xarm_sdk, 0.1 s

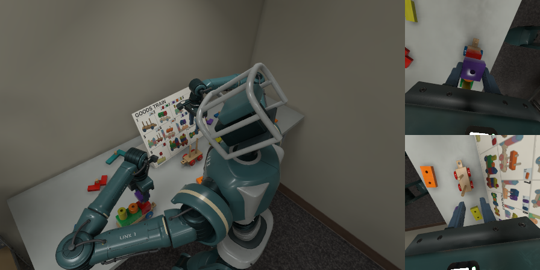R 370 -229 210, 0 0 -100, 98 -22 0, 34. L 329 182 141, 0 0 -100, -98 20 0, 44. Base. Camera -111 532 938, 37 -65 -66, -83 -55 8
right.set_servo_cartesian([369.7, -229.0, 210.3, 179.8, 0.0, 77.4])
right.set_gripper_position(265)
left.set_servo_cartesian([328.9, 181.5, 140.8, -179.8, -0.2, -101.7])
left.set_gripper_position(341)
base.move(0.0, 0.0, 0.0)

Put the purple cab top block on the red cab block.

right.set_servo_cartesian([369.6, -229.0, 210.2, 179.8, 0.0, 77.4])
left.set_servo_cartesian([328.9, 181.6, 131.8, -179.7, -0.2, -101.7])
left.set_gripper_position(269)
base.move(-0.1, -0.1, 0.0)
